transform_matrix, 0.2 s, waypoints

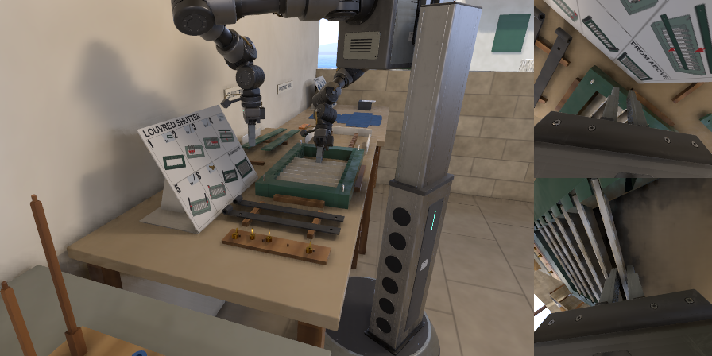R 245 94 31, -32 48 -82, 40 -71 -57, 15. L 302 380 159, 0 0 -100, 84 -54 0, 15. Base. Camera -545 1032 446, 71 -60 -37, -65 -76 0
right matrix: 0.859 0.401 -0.319 0.245 0.511 -0.714 0.478 0.094 -0.036 -0.574 -0.818 0.031; gripper: 0.015
left matrix: 0.537 0.844 -0.002 0.302 0.844 -0.537 0.001 0.380 -0.001 -0.002 -1.000 0.159; gripper: 0.015
base: 0.000 0.000 0.000

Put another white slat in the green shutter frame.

right matrix: 0.862 0.402 -0.308 0.253 0.506 -0.714 0.484 0.080 -0.025 -0.573 -0.819 0.052
left matrix: 0.539 0.842 -0.011 0.302 0.842 -0.539 0.005 0.380 -0.001 -0.012 -1.000 0.159
